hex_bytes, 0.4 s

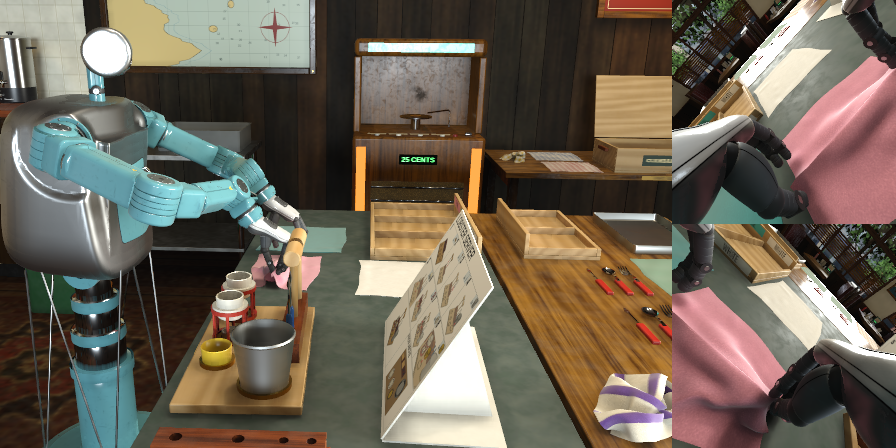R -145 557 1483, 0 100 -2, 100 0 -3, 0, tips 12 38 124, 22 48 125, 4 52 125. L -135 558 1678, 1 100 2, -99 1 14, 44, tips 15 -17 124, 21 -76 125, 4 -76 125. Base. Camera 601, 0 28 96, 100 -1 0

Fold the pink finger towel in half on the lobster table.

800800800800800800FFF8008008008008008008008008008277F98898008008008BD800800800800800800800800800800800800
